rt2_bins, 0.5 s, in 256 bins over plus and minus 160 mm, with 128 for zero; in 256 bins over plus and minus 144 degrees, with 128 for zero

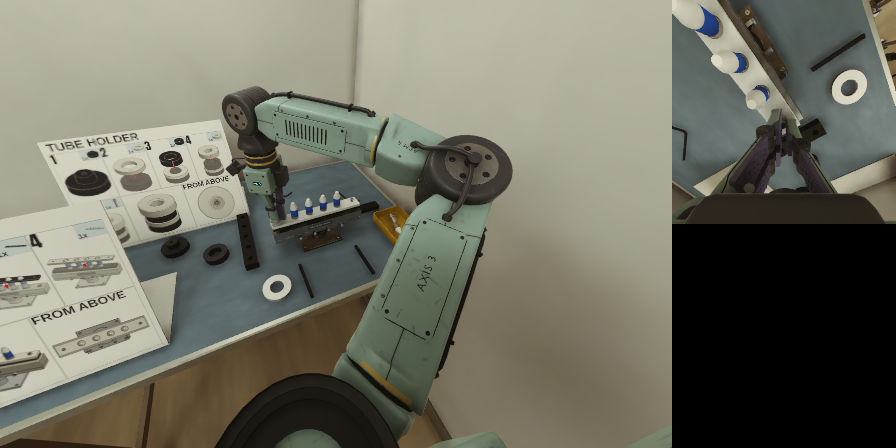R 691 4 123, 0 0 -100, -90 44 0, 4. Base. Head -16 43. Camera 236 -23 493, 70 -20 -68, -28 -96 0

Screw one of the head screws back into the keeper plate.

0 128 127 127 128 128 170 223 128 128 128 128 128
